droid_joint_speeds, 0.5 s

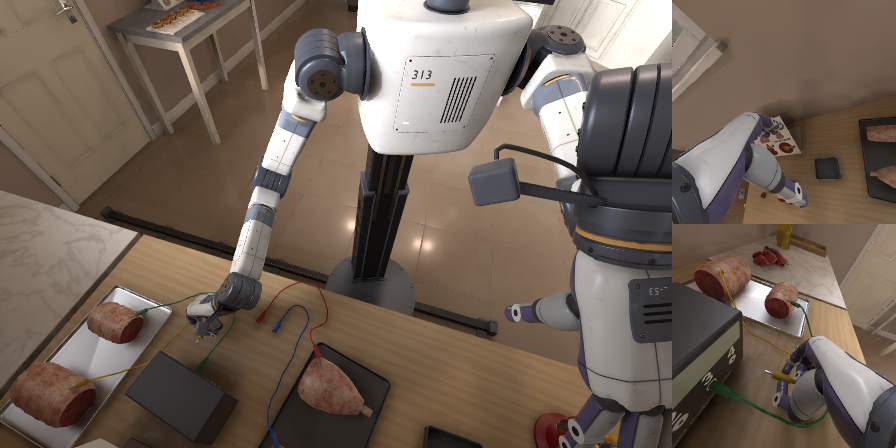R joints -8 24 10 91 -16 -85 120, 378 -556 38, 30 -16 -94, -48 -87 0, 2, tips 18 33 106, 19 56 108, 7 44 66, -10 41 60, -21 40 54. L joints 79 -8 -38 75 21 -113 43, 622 -51 541, 0 0 -100, -100 0 0, 96, tips 15 12 123, 21 -106 124, 4 -106 125, -13 -107 122, -28 -104 102. Torso joints 921. Base. Camera 669 -250 848, -61 6 -79, 8 100 1

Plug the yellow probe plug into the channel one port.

[0.34, -0.24, -0.29, -0.05, -0.25, -0.37, 0.14, 1.00, 0.000, 0.003, 0.000, 0.000, 0.000, 0.000, 0.000, 0.000, 0.000, 0.000, 0.000, 0.000, -0.001, 0.002, -0.002, 0.00, 0.00, 0.00, 0.00, 0.00, -0.01, 0.00, 0.00, 0.000, 0.000, 0.000, 0.000, 0.000, 0.000, 0.000, 0.000, 0.000, 0.000, 0.000, 0.000, 0.000, 0.000, 0.000, -0.001, 0.000, 0.000, 0.000]
